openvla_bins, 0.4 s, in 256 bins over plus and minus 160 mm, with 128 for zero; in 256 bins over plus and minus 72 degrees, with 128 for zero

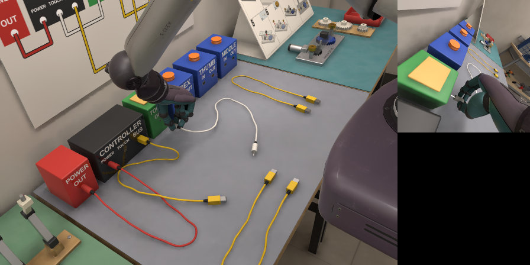R -58 -22 887, 7 78 62, 65 -51 56, 6, tips 15 36 124, 24 58 125, 6 57 125, -10 43 56, -22 42 51. Base. Camera 1394, -8 -76 -64

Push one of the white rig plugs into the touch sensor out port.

122 126 131 128 128 128 0 128 128 128 128 128 128 128 128 128 128 128 128 128 128 128 128 128 128
